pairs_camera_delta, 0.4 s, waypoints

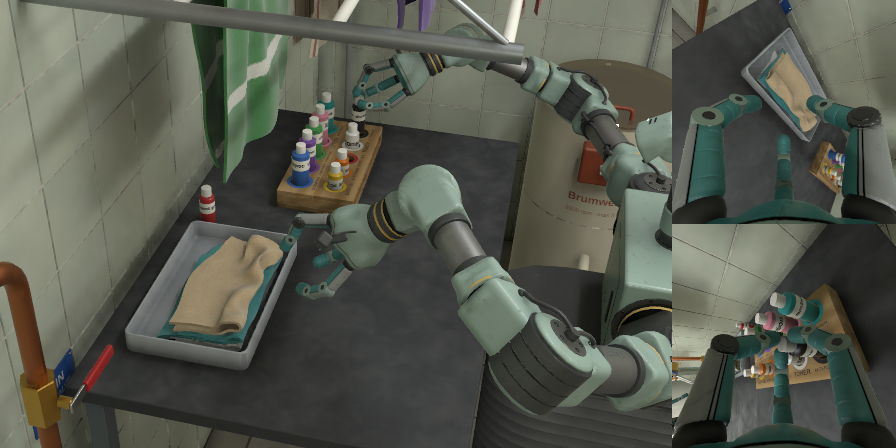R 50 -262 1952, -89 45 9, 41 71 57, 14, tips 0 -13 143, 15 5 144, -15 5 144. L -45 59 1375, -72 39 58, -61 -75 -26, 59, tips 0 38 147, 32 -18 146, -32 -19 146. Base. Camera 1027, 3 -82 -57

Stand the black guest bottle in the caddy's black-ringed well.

R: position x=+0 y=+5 z=+0 rotation rx=+0.6 ry=+0.0 rz=+0.2 grip=-14 thumb thumb_x=+0 thumb_y=+0 thumb_z=+0 index index_x=-9 index_y=-2 index_z=-4 middle middle_x=+9 middle_y=-2 middle_z=-4 | L: position x=+0 y=+0 z=+0 grip=+1 thumb thumb_x=+0 thumb_y=-1 thumb_z=+0 index index_x=-1 index_y=+0 index_z=+0 middle middle_x=+0 middle_y=+0 middle_z=+0 | base forward=+0 left=+0 turn_left=+0.0
